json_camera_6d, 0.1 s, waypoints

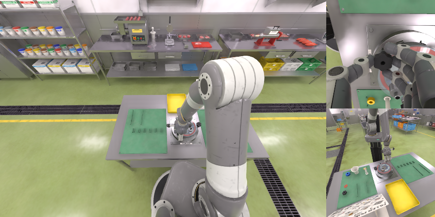R 126 198 849, 0 61 80, 3 -79 61, 31, tips 0 -23 174, 30 16 175, 0 31 179, -30 15 175. Base. Camera 911, 0 -60 -80
{"arm": {"position": [0.126, 0.198, 0.849], "rotation": [-0.999, -0.026, 0.023, 0.034, -0.795, 0.606], "gripper": 0.031, "thumb": [0.000, -0.023, 0.174], "index": [0.030, 0.016, 0.175], "middle": [0.000, 0.031, 0.179], "ring": [-0.030, 0.015, 0.175]}, "base": [0.000, 0.000, 0.000]}

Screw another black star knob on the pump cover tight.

{"arm": {"position": [0.125, 0.197, 0.850], "rotation": [-0.984, -0.142, 0.111, 0.180, -0.784, 0.594], "gripper": 0.017, "thumb": [0.000, -0.015, 0.172], "index": [0.030, 0.019, 0.176], "middle": [0.000, 0.014, 0.175], "ring": [-0.030, 0.017, 0.176]}, "base": [0.000, 0.000, -0.001]}
